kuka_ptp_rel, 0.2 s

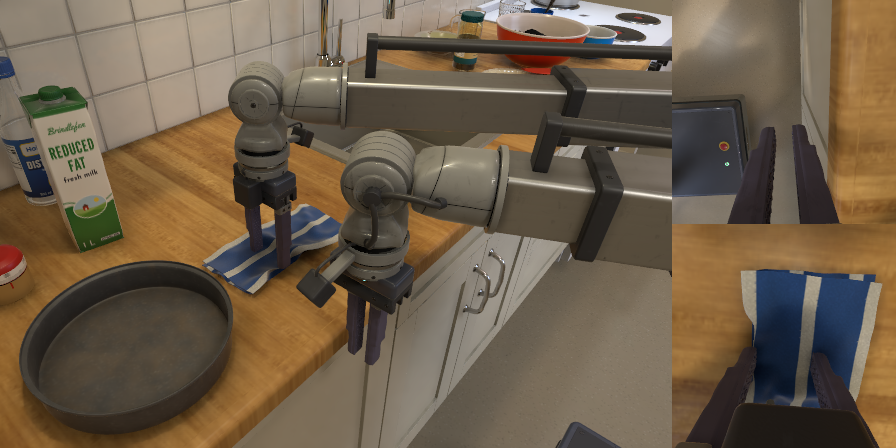R joints -38 225 226 1 -90 -52, 715 360 930, -1 0 -100, 100 0 -1, 46. L joints 28 60 50 0 -90 -116, 502 409 930, 0 0 -100, 100 4 0, 14. Torso joints 680. Camera 282 734 1398, 51 -62 -59, -76 -65 3

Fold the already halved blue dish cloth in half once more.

L: PTP_REL {A1 0.09, A2 0.2, A3 0.2, A4 0.00, A5 -0.03, A6 -0.09}
SET_torso({t1 4.8})
